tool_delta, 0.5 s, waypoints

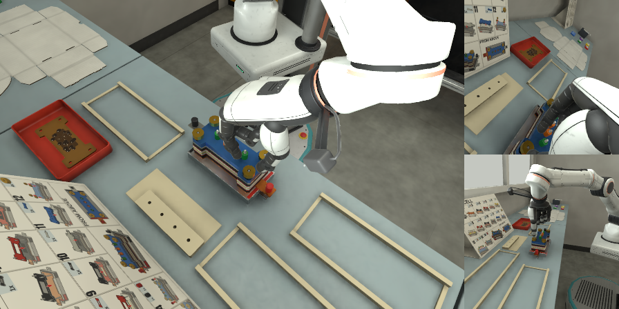R 40 425 291, 0 100 0, -84 0 55, 17, tips 21 40 176, 21 94 178, 9 62 105, -14 57 92, -30 55 84. Base. Camera 561, 2 82 58, 100 -2 0

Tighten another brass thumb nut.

R496524489500500441501t499500500i500499500m500500500r500500501l500500500
